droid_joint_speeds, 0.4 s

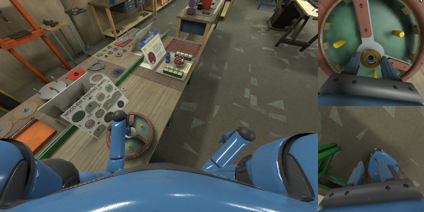R joints 50 -7 120 0 -113 -159, 272 -442 101, 0 0 -100, -94 -34 0, 40. L joints 0 -6 117 0 -111 -78, 390 218 89, 0 0 -100, 98 22 0, 57. Torso joints 789. Base. Camera 101 -1 848, 55 -1 -83, -2 -100 0

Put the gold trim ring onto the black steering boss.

[0.00, 0.00, 0.00, 0.00, 0.00, 0.00, 0.57, -0.01, -0.02, -0.07, 0.00, 0.10, 0.01, 0.50, 0.000, 0.000, 0.000, 0.000]
